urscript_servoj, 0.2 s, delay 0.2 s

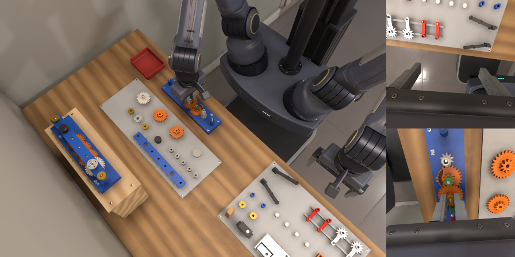R joints -15 18 6 110 -24 62 -53, 389 -132 53, 0 0 -100, 100 -5 0, 13. L joints 11 -4 1 98 -20 83 -8, 342 355 170, 0 0 -100, 0 -100 0, 110. Torso joints 381. Base. Camera 723 279 990, -26 -32 -91, -71 70 -4
servoj([-0.2659, 0.3103, 0.1067, 1.9202, -0.4103, 1.0812, -0.9275]) # right
rq_move(225) # right
servoj([0.1904, -0.0778, 0.0227, 1.7120, -0.3449, 1.4547, -0.1364]) # left
rq_move(0) # left
set_torso([0.381])
set_base([0.000, 0.000, 0.0000])

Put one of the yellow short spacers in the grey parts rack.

servoj([-0.2692, 0.2952, 0.1116, 1.9064, -0.4023, 1.1099, -0.9335]) # right
rq_move(232) # right
